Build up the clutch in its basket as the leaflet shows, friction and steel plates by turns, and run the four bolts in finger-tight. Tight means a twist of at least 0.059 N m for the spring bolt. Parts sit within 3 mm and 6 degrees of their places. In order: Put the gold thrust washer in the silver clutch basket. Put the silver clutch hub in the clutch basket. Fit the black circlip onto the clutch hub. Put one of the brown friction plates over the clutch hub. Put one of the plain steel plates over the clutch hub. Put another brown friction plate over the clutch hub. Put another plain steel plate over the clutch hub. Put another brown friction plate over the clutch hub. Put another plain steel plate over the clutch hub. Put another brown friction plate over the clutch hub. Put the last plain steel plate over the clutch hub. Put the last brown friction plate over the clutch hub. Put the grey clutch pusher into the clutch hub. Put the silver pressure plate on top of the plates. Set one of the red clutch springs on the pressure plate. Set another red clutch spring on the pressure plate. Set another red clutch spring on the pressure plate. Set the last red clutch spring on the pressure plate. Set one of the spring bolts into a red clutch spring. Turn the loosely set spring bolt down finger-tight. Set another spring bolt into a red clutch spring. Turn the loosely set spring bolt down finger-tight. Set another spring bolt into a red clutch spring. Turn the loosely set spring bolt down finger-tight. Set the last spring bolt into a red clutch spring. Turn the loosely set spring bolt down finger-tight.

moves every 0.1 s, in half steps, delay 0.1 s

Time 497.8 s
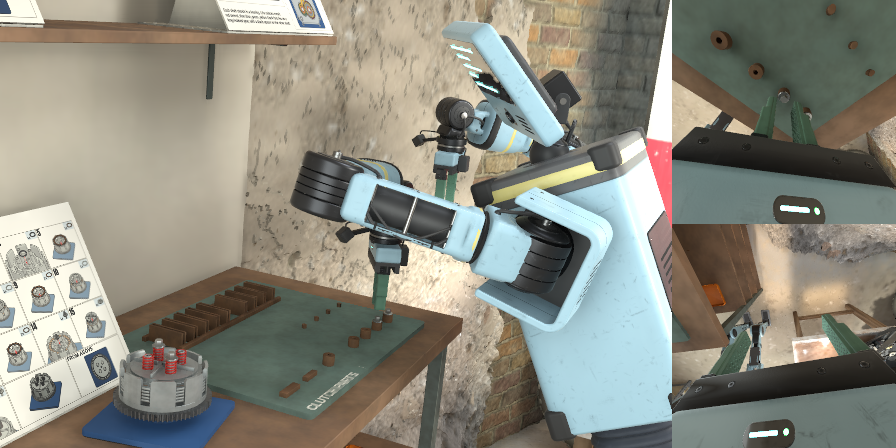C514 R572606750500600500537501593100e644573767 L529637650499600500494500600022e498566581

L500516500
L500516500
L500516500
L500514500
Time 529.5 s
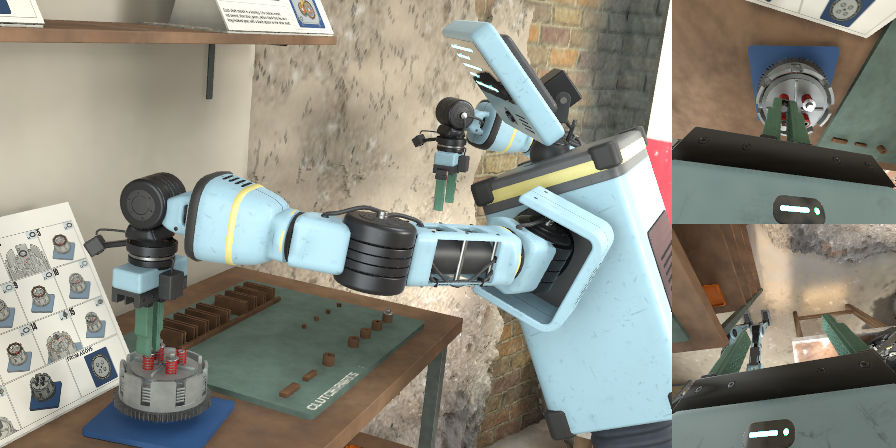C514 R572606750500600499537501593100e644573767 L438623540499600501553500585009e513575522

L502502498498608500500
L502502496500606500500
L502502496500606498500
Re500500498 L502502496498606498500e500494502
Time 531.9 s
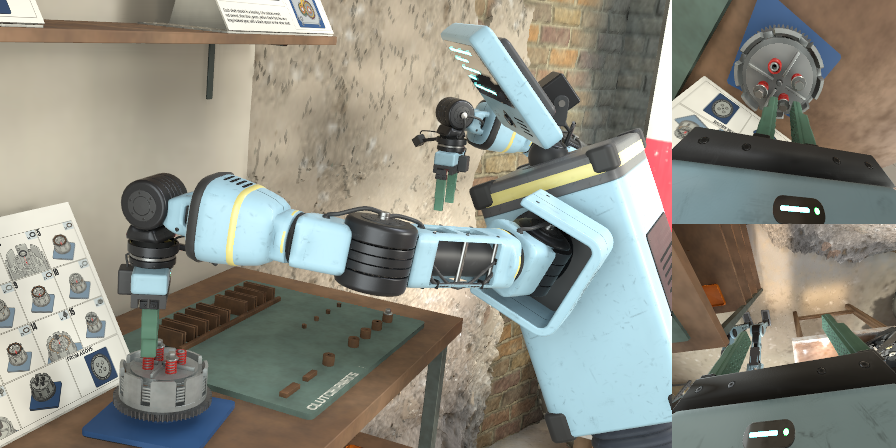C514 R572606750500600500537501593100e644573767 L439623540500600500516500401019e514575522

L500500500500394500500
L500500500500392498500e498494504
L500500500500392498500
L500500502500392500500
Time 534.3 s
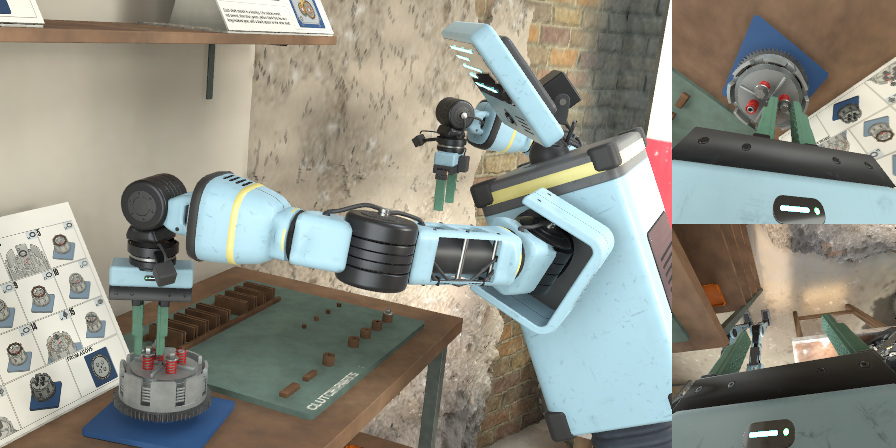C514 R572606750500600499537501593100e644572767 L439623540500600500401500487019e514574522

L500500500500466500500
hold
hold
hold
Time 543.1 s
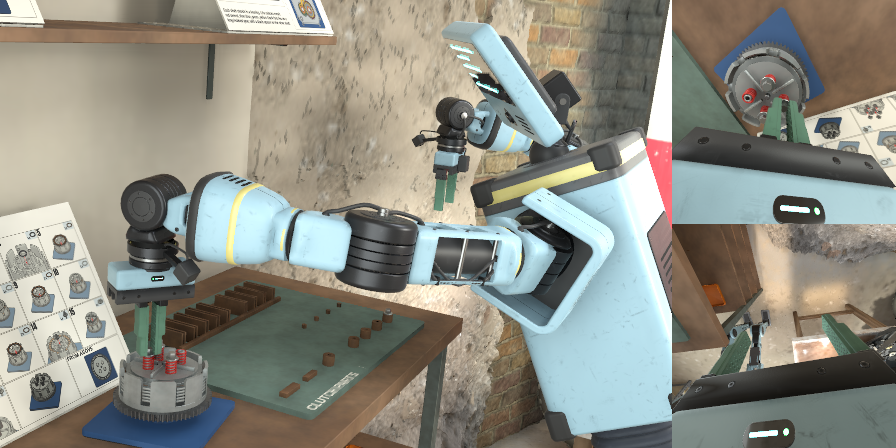C514 R572606750500600500537501593100e644572767 L439623540500600500413500451009e513574522

L500500500500568500500
L500500500500588500500
L500502500500596500500e500496502
L500502500500598500500
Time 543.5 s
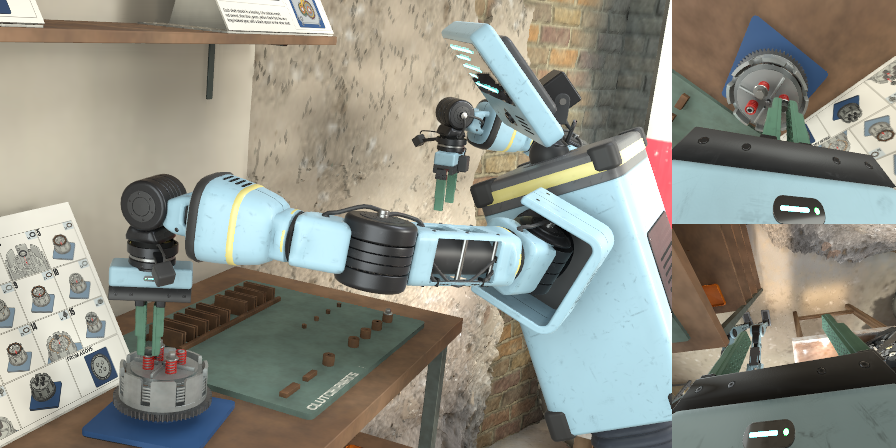C514 R572606750500600500537501593100e644572767 L439623540500600500400500497009e513575522

L502500500500600500500
L502500500500600500500
L502500500500598498500
L502500500500598498500
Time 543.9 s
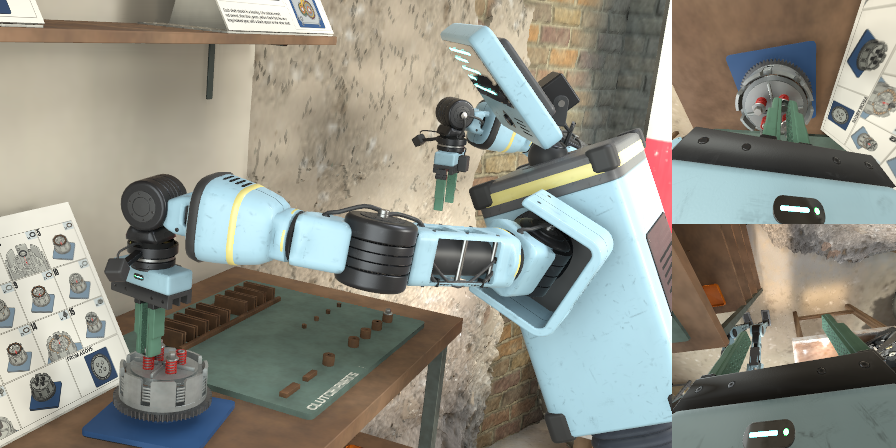C514 R572606750500600500537500593100e644573767 L439623540499600500419500558009e514575522

L502500500500600500500e500496500
L502500500500598500500
L502500500500598500500
L502500500500600500500
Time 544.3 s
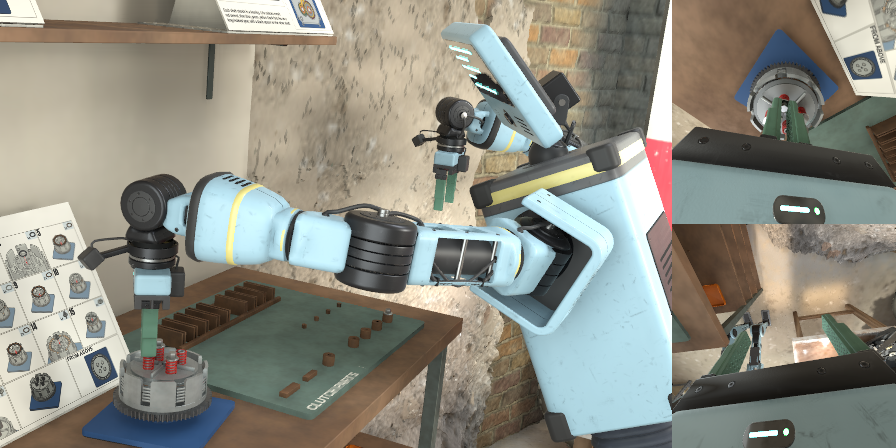C514 R572606750500600500537501593100e644572767 L438623540499600500479500598009e514574522

L502500498500600500500
L502500498500598498500
L502500498500598498500e500496502
Re498502500 L502500498500598500500
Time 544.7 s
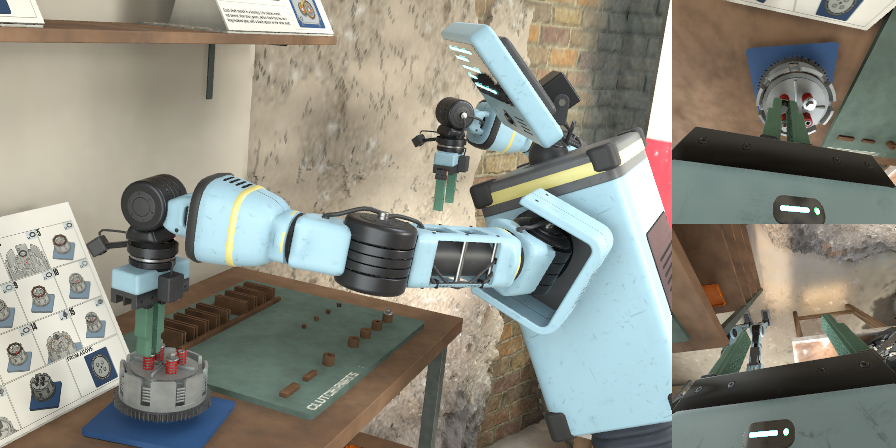C514 R572606750500600499537501593100e644572767 L438623540499600501558500582009e513575522

L502500498500598500500e500498500
L502500498498594500500
L500500498500578500500
L500500498500558500500
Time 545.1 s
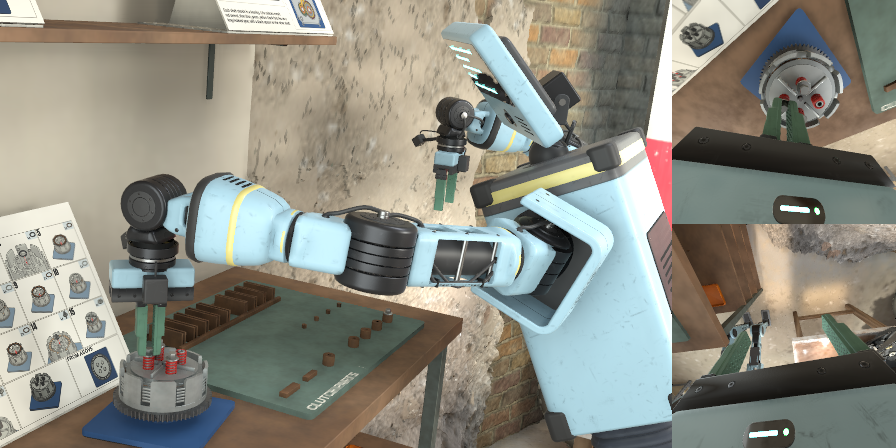C514 R572606750500600500537501593100e644572767 L439623540500600500597500523009e514575522

L500500498500536500500
L502500498498518500500
L502500498498512500500
L500500498500510500500
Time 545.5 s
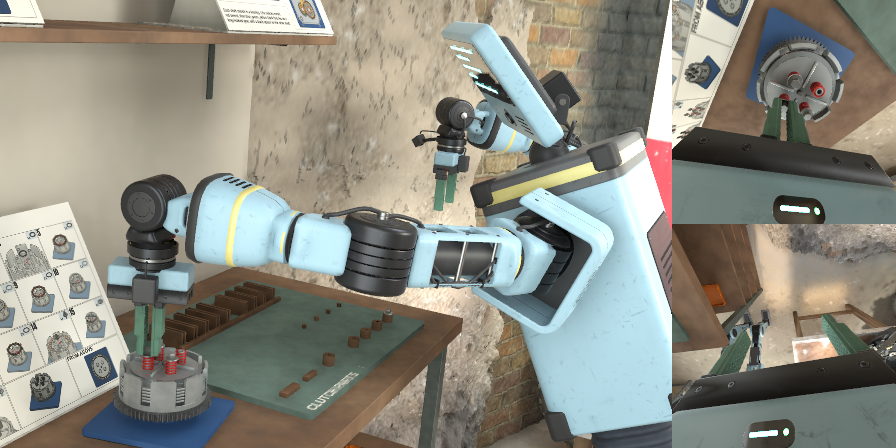C514 R572606750500600499537501593100e644572767 L439623540500600501600500493009e514575522

L500500498500510498500
L500500498500510500500
L502500498500510500500
L502500498500510500500
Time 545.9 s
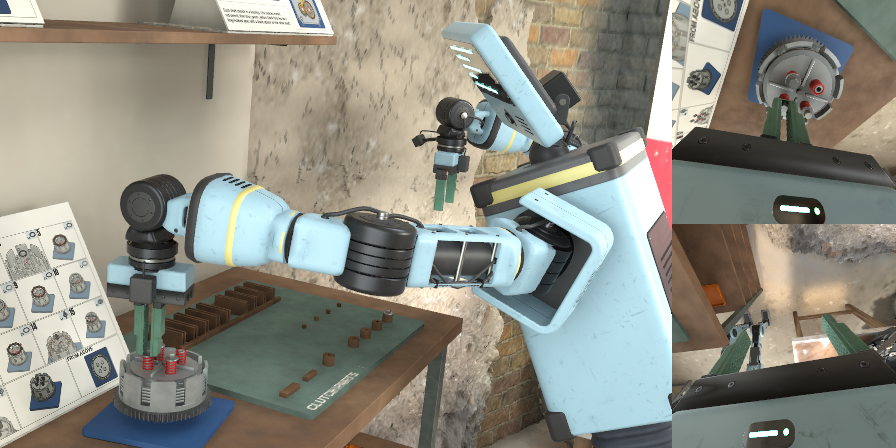C514 R572606750500600499537501593100e644572767 L438623540500600501599500486009e513575522

L500500498500510500500
L500500498500510500500
L500500498498510500500
L502500498498510500500
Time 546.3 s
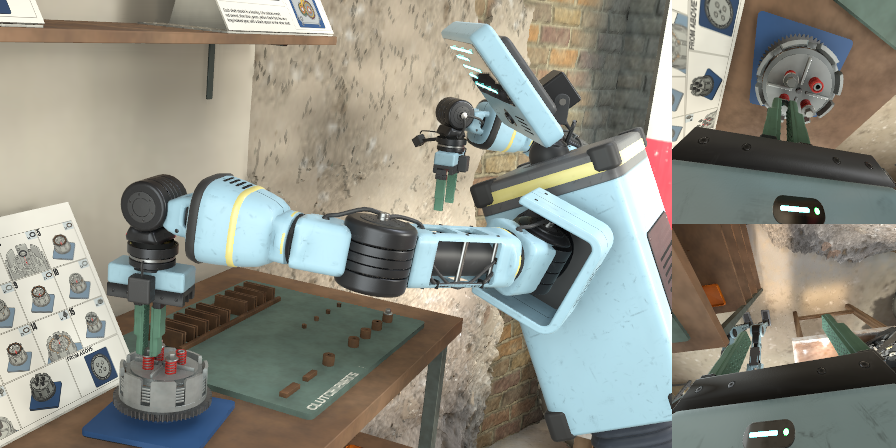C514 R572606750500600499537501593100e644572767 L438623540500600501597501477009e514576522

L502500498500510500500
L500500498500510498500
L500500498500510498500
L500500500500510500500
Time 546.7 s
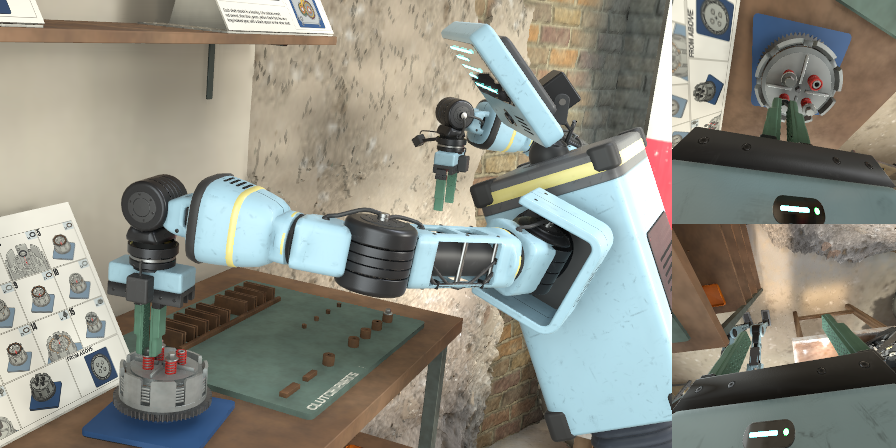C514 R572606750500600500537501593100e644572767 L438623540500600501595500470009e513576522

L500500500500510500500
L500500498498510500500
L502500498498512500500
L502500498500510500500
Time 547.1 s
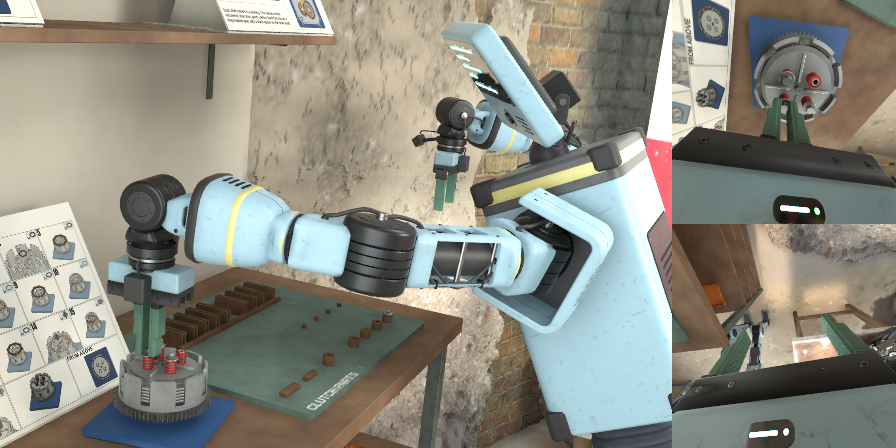C514 R572606750500600500537501593100e644572767 L438623540500600500593500463010e513576522

L500500498500506500500
hold
hold
hold
hold
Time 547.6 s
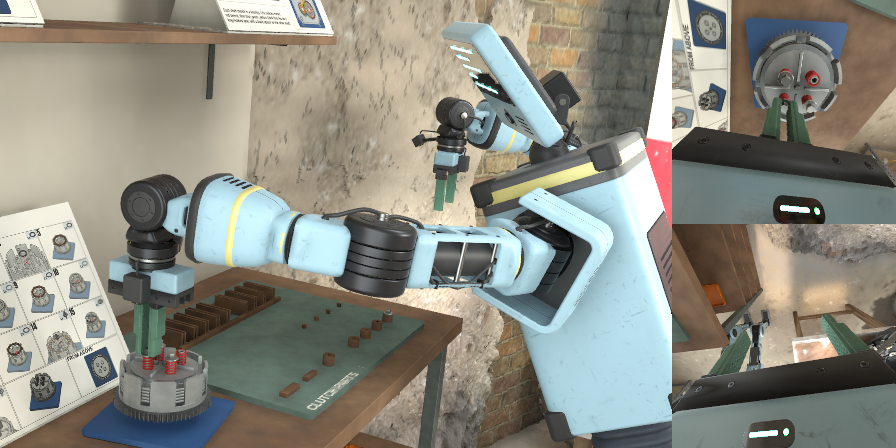C514 R572606750500600499537501593100e644572767 L438623540500600500591500459010e513576522

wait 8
L502500500500502500514
L502500500500502500510
hold
hold
hold
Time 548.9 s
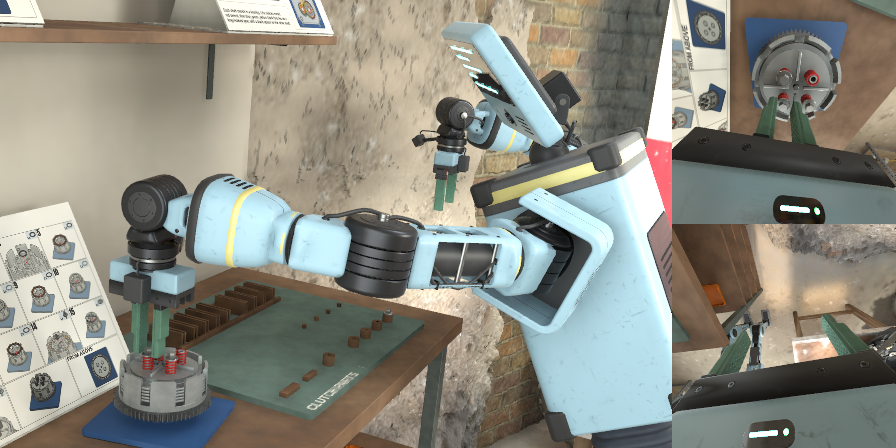C514 R572606750500600500537501593100e644572767 L439623540500600500591500458020e514576522

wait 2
L500496500
L500492500500498500500
L500486500500496500500
L500480502500494500500
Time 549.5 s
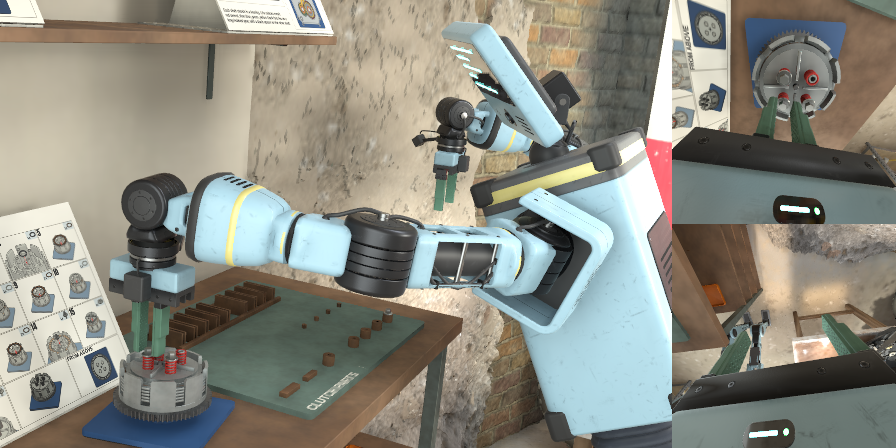C514 R572606750500600500537501593100e644572767 L439622540500600500591500459020e513576522

L506476508500488500500
L514474516500478500504
L527478533500470500500e512490488
L539484551500466500500
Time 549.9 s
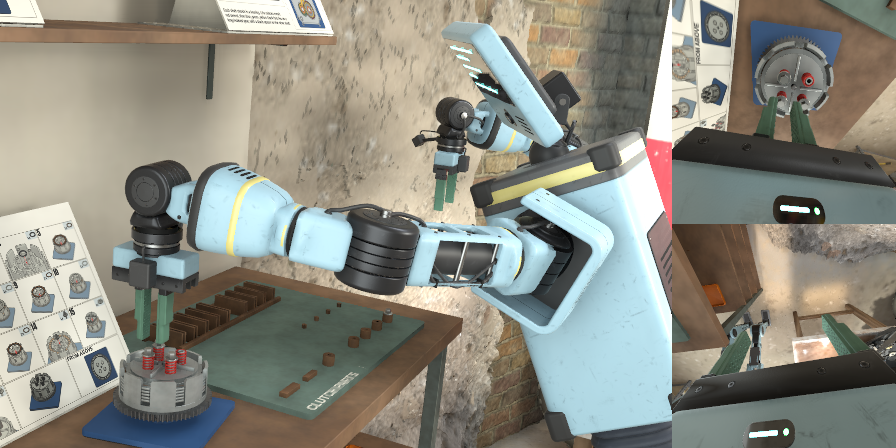C514 R572606750500600500537501593100e644572767 L440618542500600500595500468022e514574522

L551492561500466500497
L559498569500466498500
L560500573502464498500
L560500573502464500500
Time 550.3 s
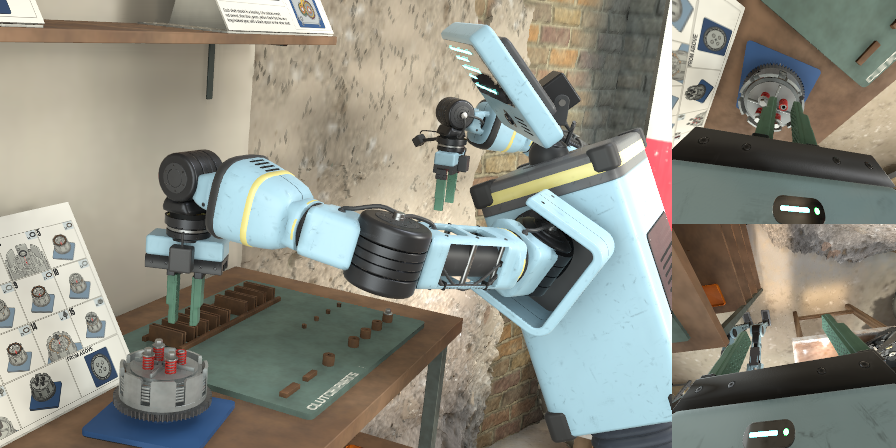C514 R572606750500600500537501593100e644572767 L449615553499600500599501490021e517574518

L561500571500464500500
L563498571500464498500e500490502
L562498573502464498500
L562500575502464500500
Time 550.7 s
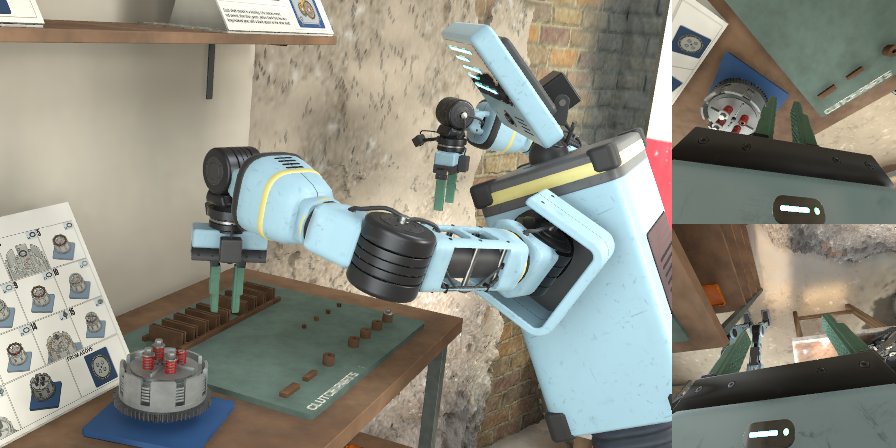C514 R572606750500600500537501593100e644572767 L464615570500600500598501520021e518574517

L562502573500464498500
L560500573500464498500
L560502575502464500500e483480526
L562506575502466500500
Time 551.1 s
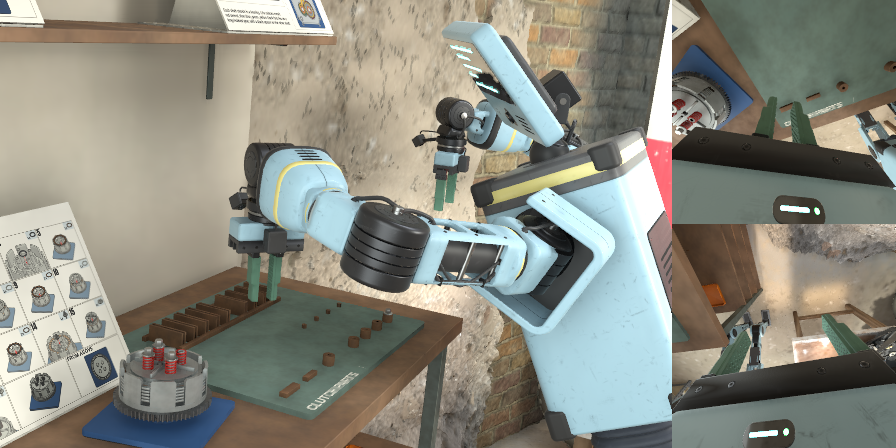C514 R572606750500600500537500593100e644572767 L477615586500600500589500545021e515572521

L562508575500466500500
L562512579500464498500
L562514581502464498500e471478555
L562516581502466500500
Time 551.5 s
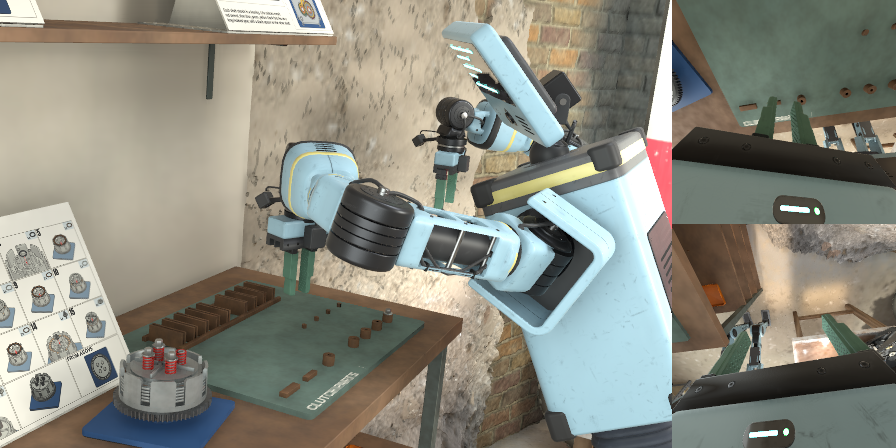C514 R572606750500600500537500593100e644572767 L489617601499600500577501564021e510567529

L562516581500466500500e473472569
L564516583500466500500
L564516583500464500500
L564514581502466498500
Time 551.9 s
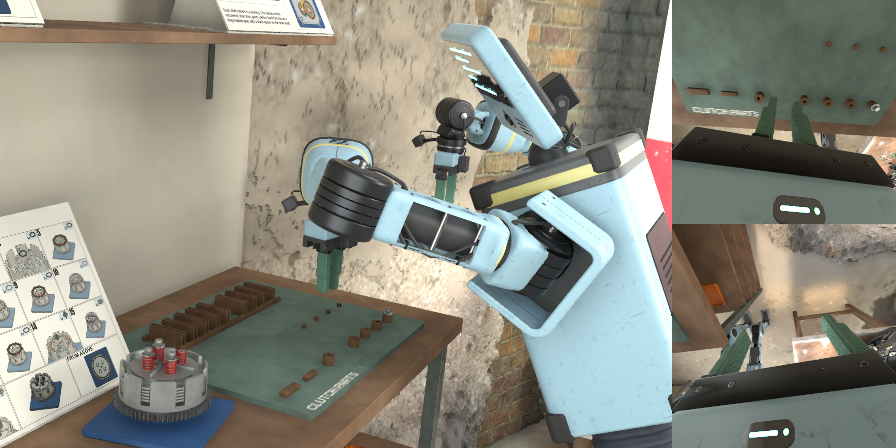C514 R572606750500600500537500593100e644573767 L504621621499600500555501584021e504562544

L564516581502466498500e484476594
Re500500500 L564516581502466500500
L564516583500466500500e498478604
L562518579500466500500
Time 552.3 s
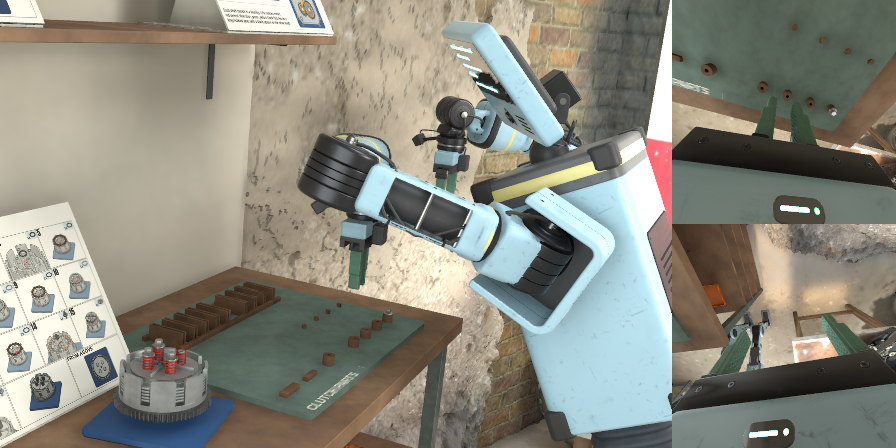C514 R572606750500600500537500593100e644572767 L518624639499600500532500595021e500557565

L556514577502466500500
L551520567502470498500
L537526551500476500500
L525530535500482500500
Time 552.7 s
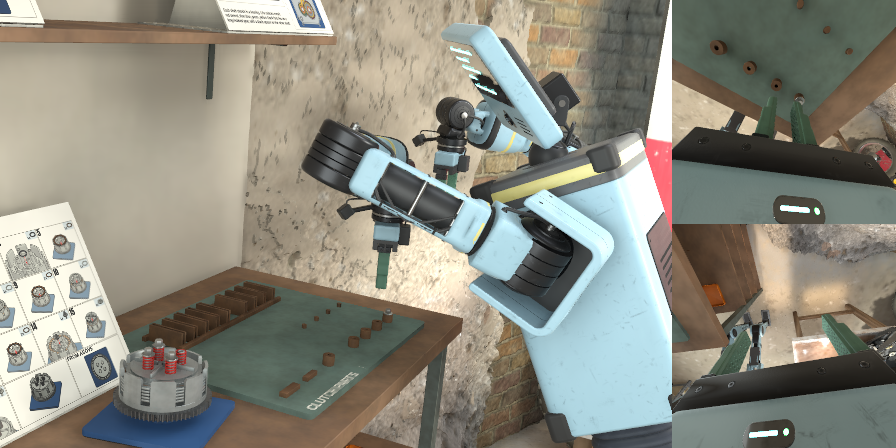C514 R572606750500600500537500593100e644573767 L531628655500600500508500600021e502555586

L516532522502486500500
L508530516502488500500
L504524510500492500500
L502516506500496500500
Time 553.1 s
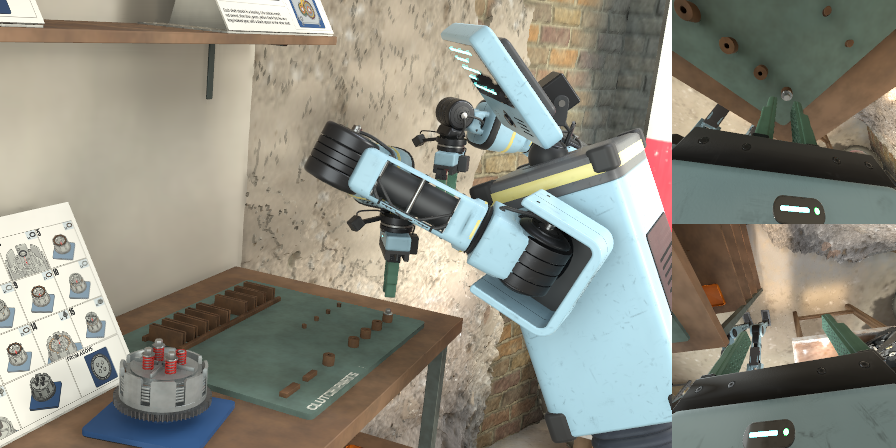C514 R572606750500600500537500593100e644573767 L535634661500600500496500600021e503557595

L502508504
hold
hold
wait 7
L500504500
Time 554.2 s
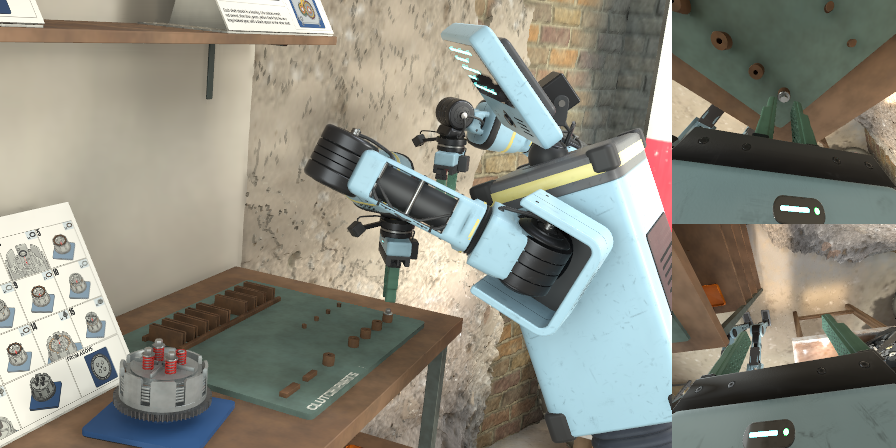C514 R572606750500600500537501593100e644573767 L535637662500600500494500600021e503558596

L500508500
L500514500
L502516500
L502516500
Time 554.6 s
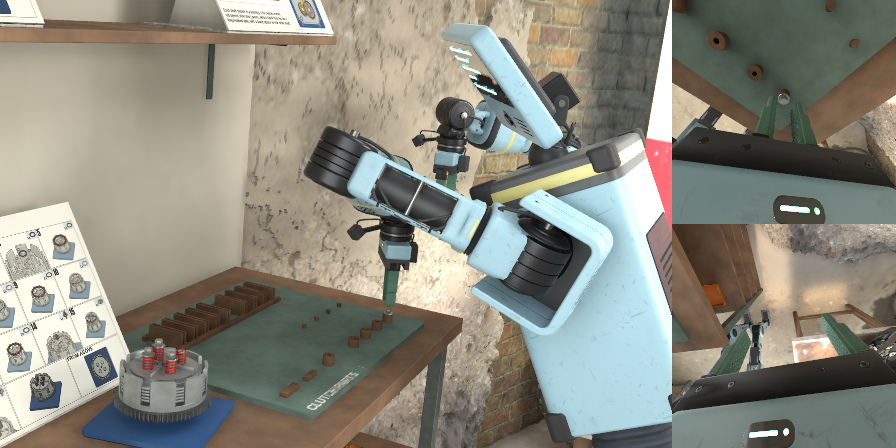C514 R572606750500600500537501593100e644573767 L535639662500600500494500600021e503559597

L500514498e500500502
L500512498
L500512500
L500510500
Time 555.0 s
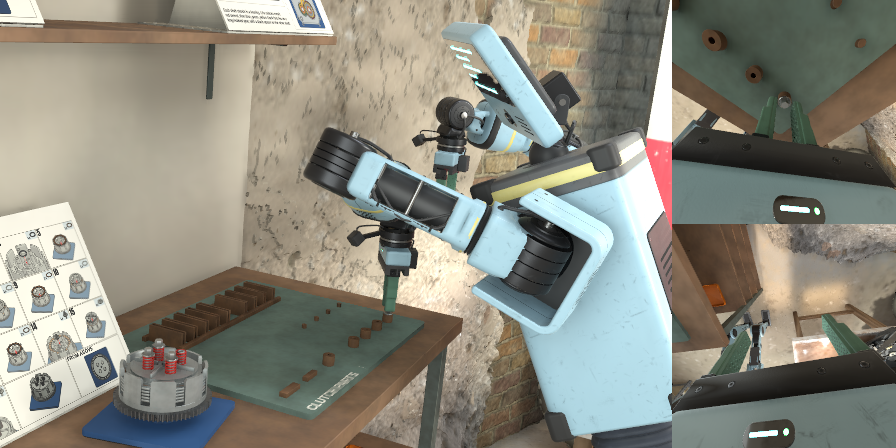C514 R572606750500600500537501593100e644572767 L536642662500600500494500600021e503560597

L498506502
hold
hold
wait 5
L500502500500500500495
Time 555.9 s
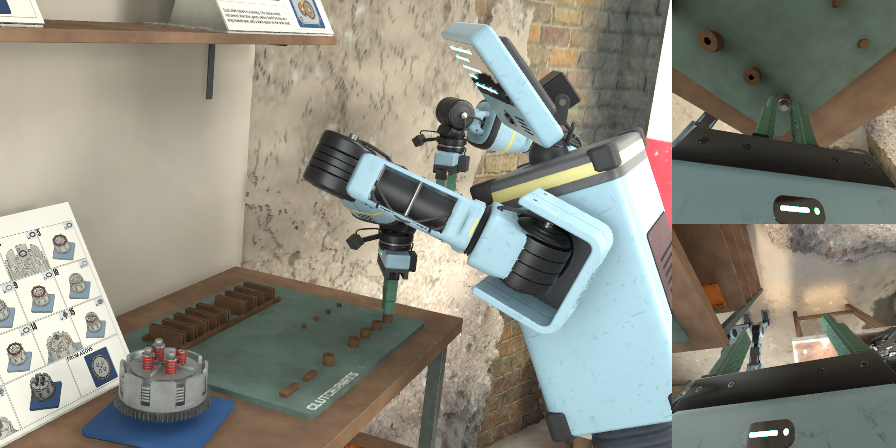C514 R572606750500600500537501593100e644572767 L535643662500600500494500600021e502561598

hold
L502502498
hold
L500500500
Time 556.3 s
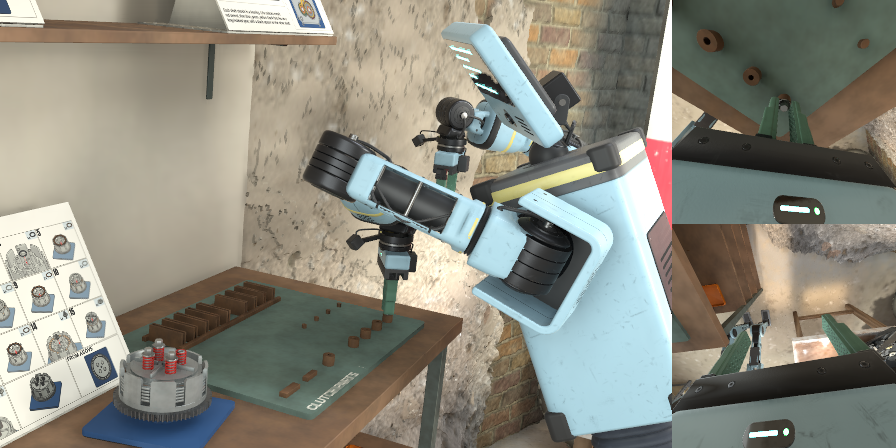C514 R572606750500600500537501593100e644572767 L536643662500600500494500600016e502561598

L500500500500500500484
L500500500
hold
hold
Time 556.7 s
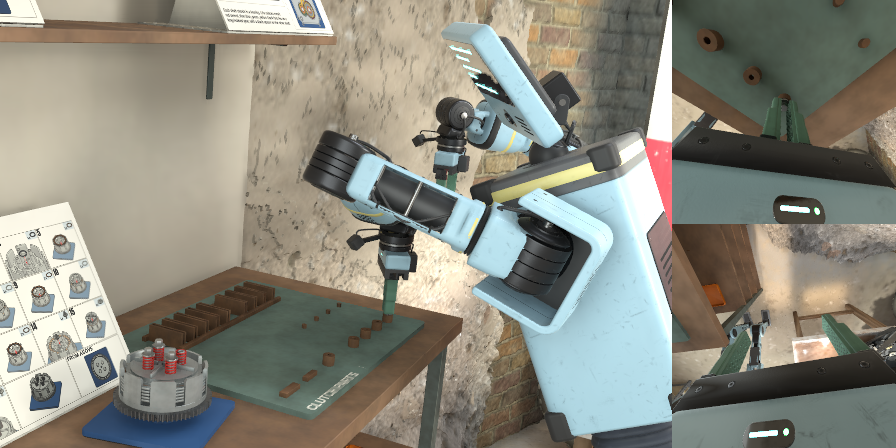C514 R572606750500600500537501593100e644572767 L536643662500600500494500600009e502561598

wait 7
L500498500
L500496500
L500492500
L500488500
L500482500
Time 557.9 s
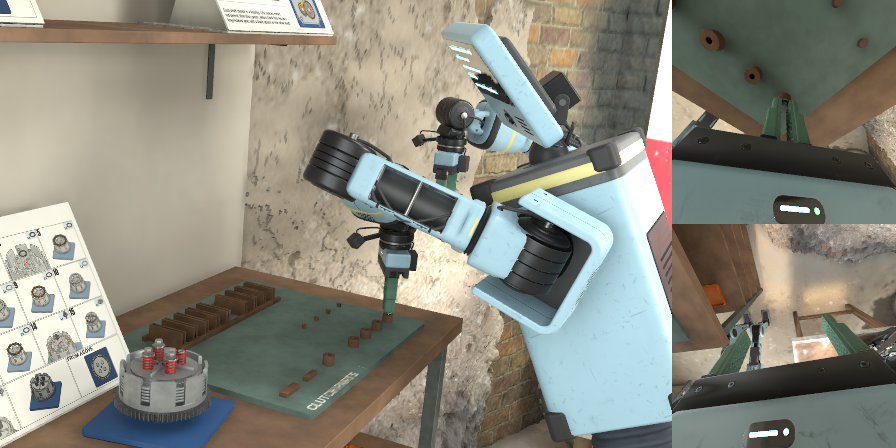C514 R572606750500600500537501593100e644572767 L536642662500600500494500600009e502561598

L500478500
L496472496500496500500
L492466490500492500500
L483462476500486500500
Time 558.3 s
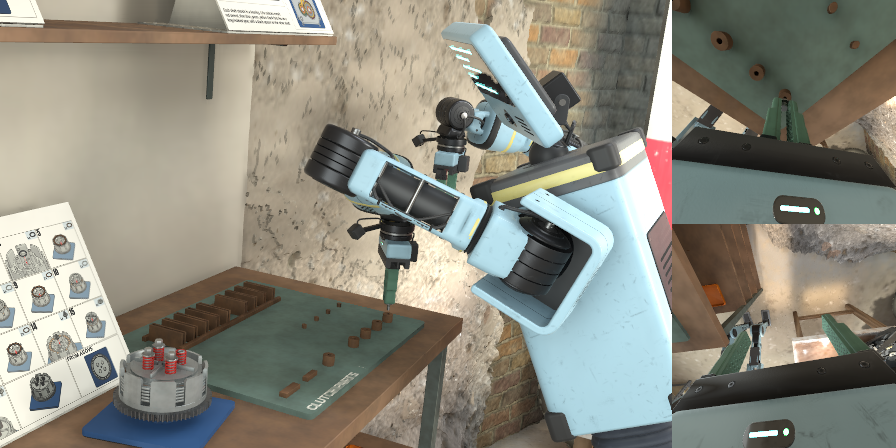C514 R572606750500600499537501593100e644572767 L535637661500600500492500600009e503558596

L473460461500480500500
L461458449500472500500
L455456441500466500500
L453456437500464500500e504476416
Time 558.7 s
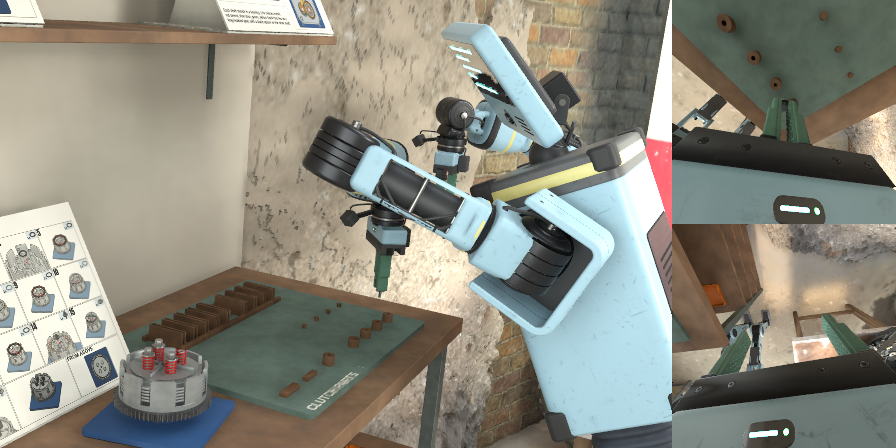C514 R572606750500600499537501593100e644572767 L528628652499600500475499597009e502554585

L455458435498466500500
L453464437498466500500
L453472437498466500500
L451480437500466500500
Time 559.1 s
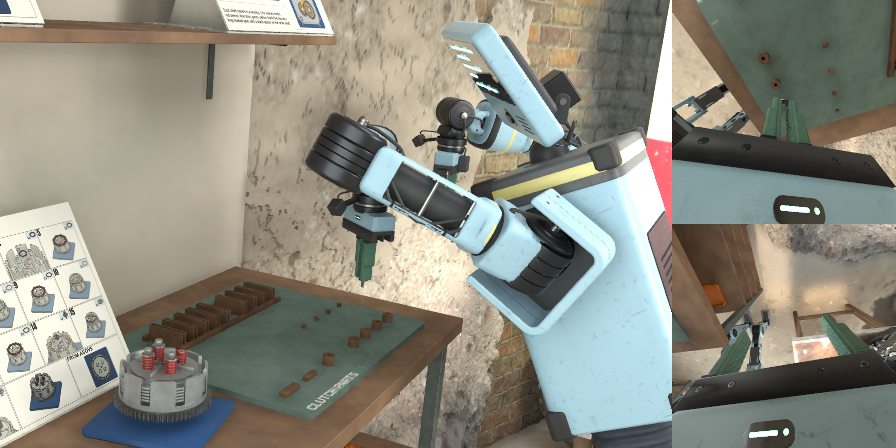C514 R572606750500600499537501593100e644572767 L518619638500600500451500587009e503550566

L451488437500464500500
L451492437498464500500e515508432
L453492439498466500500
L453490439500466500500e511530436
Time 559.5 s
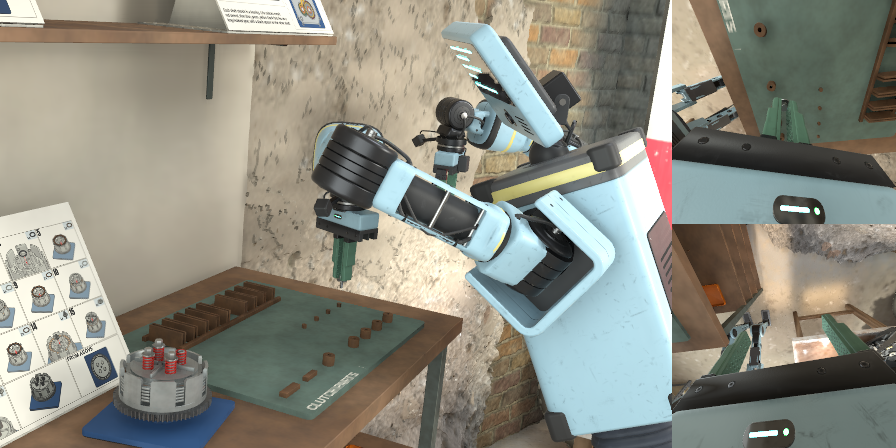C514 R572606750500600499537501593100e644572767 L508617625500600500430500571009e506552550

L451490439500464500500
L451494437498464500500
L451494437498466500500
L451492437500466502500
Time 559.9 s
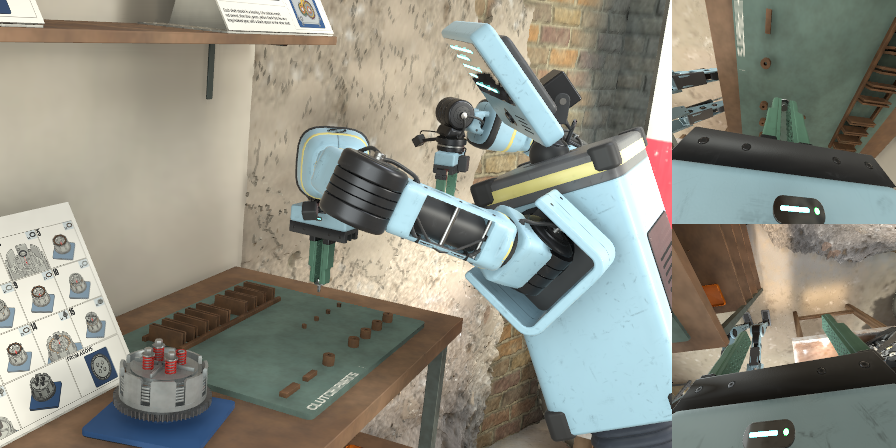C514 R572606750500600499537501593100e644572767 L498615611500600500413501550009e509558537

L451492437500466502500
L453494437500464500500e517534460
L453494439498464500500
L453496439498466500500
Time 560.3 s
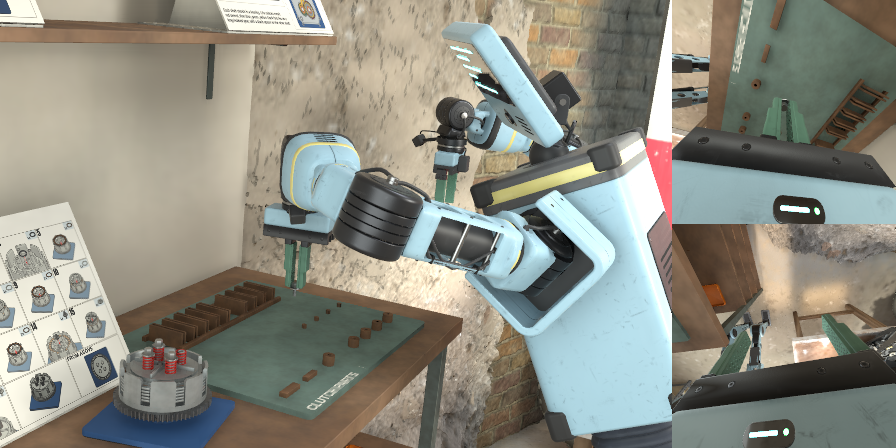C514 R572606750500600500537501593100e644572767 L488613599500600500404500529009e513564526

L455494439500466500500
L453498437500464500500
L453500439498464502500
L453500439498466500500
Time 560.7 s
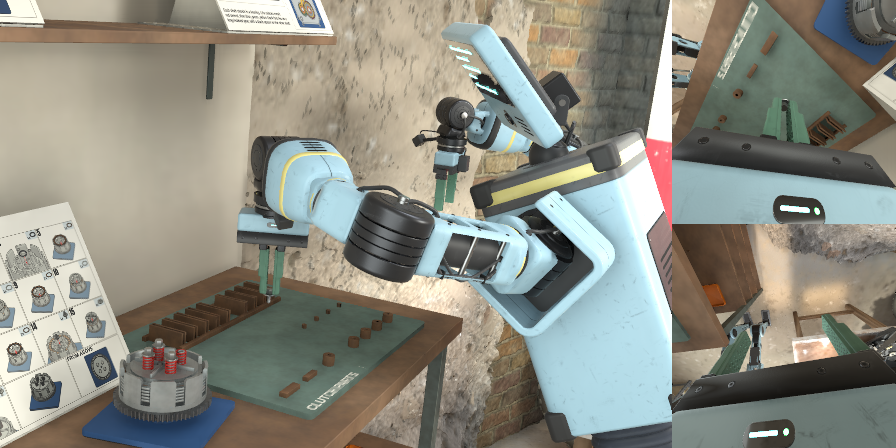C514 R572606750500600500537501593100e644572767 L477612584500600500400500499009e517569520

L453500439500466500500
L455500439500466500500
L455500439500466502500e510504488
L453500439500464502500
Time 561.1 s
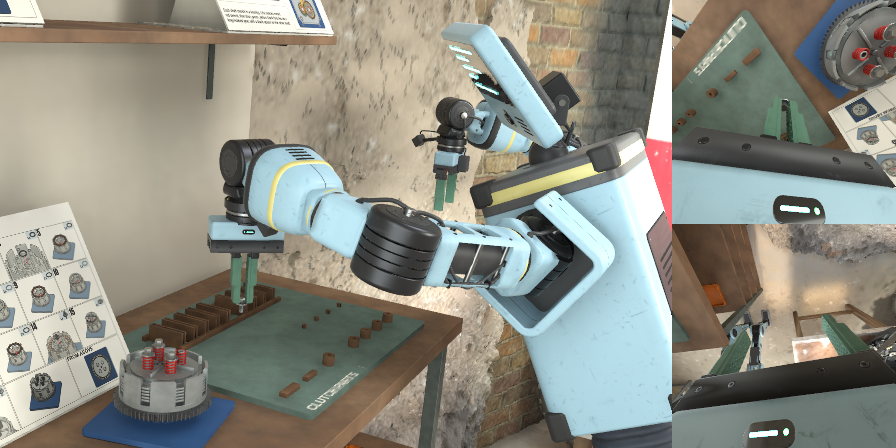C514 R572606750500600499537501593100e644572767 L468612572501600500403501477009e519572516

L453500439498464502500
L455502441498466500500
L457500445500468500500
L461504449500472500500
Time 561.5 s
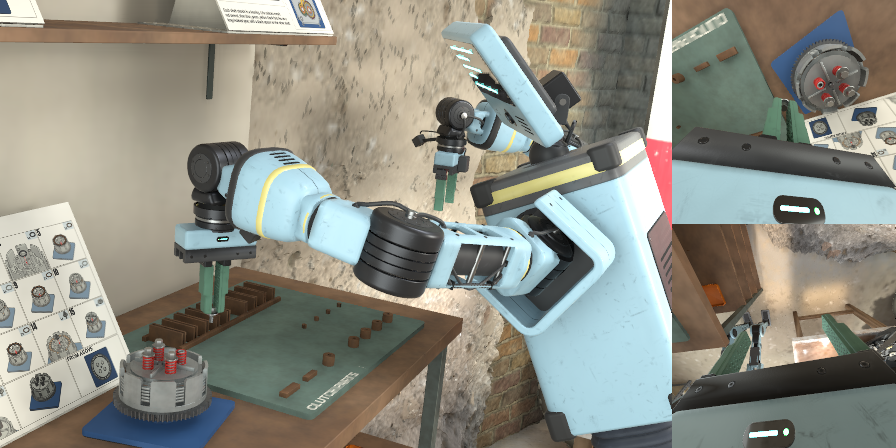C514 R572606750500600499537501593100e644572767 L457613558501600500414500449009e520572515

L467508457498476500500
L475512467498482502500
L481514476500488502500
L488514484500494500500
